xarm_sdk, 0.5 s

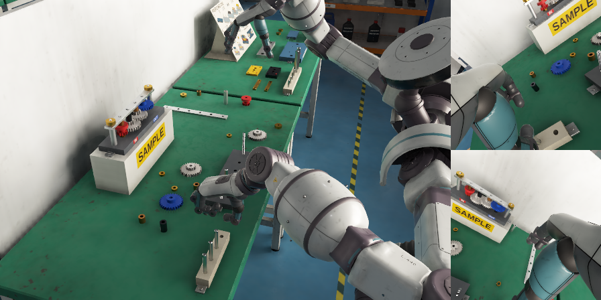R 683 -118 371, 0 0 -100, 100 0 0, 119, tips 21 -13 152, 30 130 154, 6 130 155. L 589 414 116, 10 1 -99, -99 -3 -10, 21, tips 24 -29 133, 25 -87 135, 9 -54 93. Base. Camera 265 1194 877, 30 -78 -55, -93 -36 0
right.set_servo_cartesian([683.2, -118.2, 370.9, -180.0, -0.1, 90.0])
right.set_gripper_position(850)
right.move_thumb(21.3, -13.5, 151.9)
right.move_index(30.0, 129.6, 153.6)
right.move_middle(5.7, 130.2, 154.5)
left.set_servo_cartesian([589.3, 413.6, 115.6, -174.1, 0.2, -88.5])
left.set_gripper_position(151)
left.move_thumb(24.2, -29.2, 133.3)
left.move_index(25.1, -87.1, 135.2)
left.move_middle(8.5, -54.4, 92.6)
base.move(0.0, 0.0, 0.0)

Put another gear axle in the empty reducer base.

right.set_servo_cartesian([683.4, -117.8, 370.8, -180.0, 0.0, 90.0])
left.set_servo_cartesian([583.4, 436.0, 104.7, -174.1, 0.2, -87.0])
left.set_gripper_position(149)
left.move_thumb(24.3, -29.6, 133.0)
left.move_index(24.8, -87.0, 135.1)
left.move_middle(8.6, -54.4, 92.7)
base.move(-0.2, -0.1, 0.0)
